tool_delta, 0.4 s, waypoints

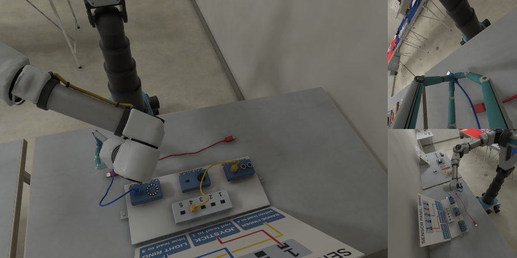R -232 648 330, -53 70 48, 52 71 -47, 7, tips 0 -4 196, 12 5 199, -11 4 199. Camera 1503, 7 84 53, 100 -9 0

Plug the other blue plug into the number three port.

R522521396450501521506t500510496i473491489m527492488
